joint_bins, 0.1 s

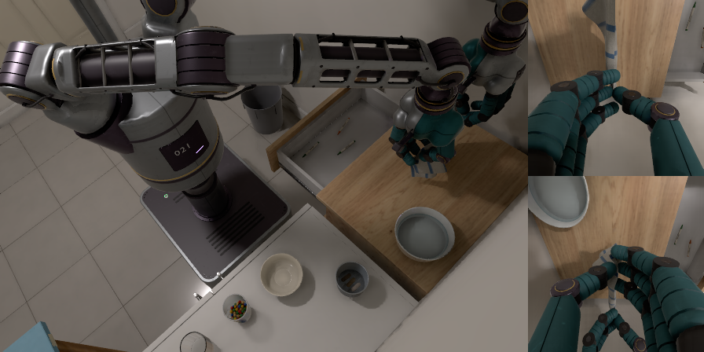R joints -33 86 22 40 -36 67 -126, 700 453 318, 2 12 -99, -100 0 -2, 0, tips 0 -14 231, 37 3 232, 0 14 237, -37 0 233. L joints 40 46 13 70 -31 57 -16, 703 652 316, 1 0 -100, -100 0 -1, 0, tips 0 8 229, 37 -5 231, 0 -18 236, -37 -5 232. Torso joints 179. Camera 924 -135 1220, -46 22 -86, 65 74 -15

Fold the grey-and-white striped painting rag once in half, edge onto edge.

128 128 128 128 128 128 128 0 128 128 128 128 128 128 128 128 128 128 128 128 128 128 128 128 128 128 128 0 128 128 128 128 128 128 128 128 128 128 128 128 128
